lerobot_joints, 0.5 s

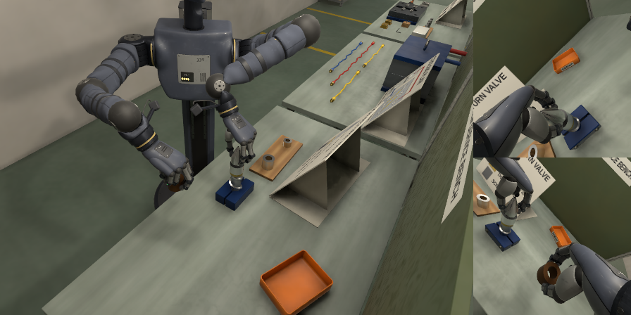R joints 89 14 -66 54 95 -76 -32, 665 -24 204, 0 0 -100, 34 94 0, 34, tips 15 21 124, 24 71 125, 6 69 125, -10 43 56, -22 42 51. L joints 129 24 -125 109 86 -82 120, 533 151 177, 0 0 -100, -72 -69 0, 29, tips 16 -24 124, 24 -68 125, 5 -68 125, -9 -40 61, -21 -39 55. Torso joints 654. Base. Camera 1279 80 838, -75 7 -66, 5 100 5
{"right_j1.pos": 89.1, "right_j2.pos": 14.5, "right_j3.pos": -66.5, "right_j4.pos": 54.1, "right_j5.pos": 94.7, "right_j6.pos": -76.4, "right_j7.pos": -32.1, "right_grip.pos": 35, "right_thumb_x.pos": 15.2, "right_thumb_y.pos": 20.8, "right_thumb_z.pos": 124.1, "right_index_x.pos": 24.2, "right_index_y.pos": 70.6, "right_index_z.pos": 125.2, "right_middle_x.pos": 6.1, "right_middle_y.pos": 69.0, "right_middle_z.pos": 124.9, "right_ring_x.pos": -9.9, "right_ring_y.pos": 42.9, "right_ring_z.pos": 55.6, "right_little_x.pos": -21.9, "right_little_y.pos": 41.8, "right_little_z.pos": 50.6, "left_j1.pos": 129.1, "left_j2.pos": 24.4, "left_j3.pos": -125.3, "left_j4.pos": 108.9, "left_j5.pos": 85.9, "left_j6.pos": -82.2, "left_j7.pos": 120.0, "left_grip.pos": 30, "left_thumb_x.pos": 16.1, "left_thumb_y.pos": -24.3, "left_thumb_z.pos": 124.3, "left_index_x.pos": 24.1, "left_index_y.pos": -67.6, "left_index_z.pos": 125.2, "left_middle_x.pos": 5.4, "left_middle_y.pos": -68.4, "left_middle_z.pos": 124.7, "left_ring_x.pos": -9.5, "left_ring_y.pos": -39.6, "left_ring_z.pos": 60.6, "left_little_x.pos": -20.6, "left_little_y.pos": -39.2, "left_little_z.pos": 54.7, "t1.pos": 654.2, "forward.pos": 0.0, "left.pos": 0.0, "turn_left.pos": 0.0}

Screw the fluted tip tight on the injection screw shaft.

{"right_j1.pos": 89.0, "right_j2.pos": 14.6, "right_j3.pos": -66.5, "right_j4.pos": 54.5, "right_j5.pos": 94.7, "right_j6.pos": -76.3, "right_j7.pos": -32.0, "right_grip.pos": 20, "right_thumb_x.pos": 17.3, "right_thumb_y.pos": 50.7, "right_thumb_z.pos": 115.2, "right_index_x.pos": 21.6, "right_index_y.pos": 54.4, "right_index_z.pos": 121.0, "right_middle_x.pos": 6.3, "right_middle_y.pos": 56.4, "right_middle_z.pos": 120.5, "right_ring_x.pos": -10.0, "right_ring_y.pos": 43.1, "right_ring_z.pos": 55.2, "right_little_x.pos": -21.2, "right_little_y.pos": 41.0, "right_little_z.pos": 51.3, "left_j1.pos": 128.5, "left_j2.pos": 44.7, "left_j3.pos": -124.5, "left_j4.pos": 116.4, "left_j5.pos": 78.9, "left_j6.pos": -51.5, "left_j7.pos": 60.8, "left_grip.pos": 14, "left_thumb_x.pos": 16.2, "left_thumb_y.pos": -46.3, "left_thumb_z.pos": 118.3, "left_index_x.pos": 22.3, "left_index_y.pos": -55.5, "left_index_z.pos": 121.7, "left_middle_x.pos": 5.4, "left_middle_y.pos": -58.7, "left_middle_z.pos": 121.3, "left_ring_x.pos": -9.5, "left_ring_y.pos": -40.6, "left_ring_z.pos": 57.8, "left_little_x.pos": -20.9, "left_little_y.pos": -40.2, "left_little_z.pos": 52.1, "t1.pos": 655.7, "forward.pos": 0.0, "left.pos": -0.1, "turn_left.pos": 0.0}
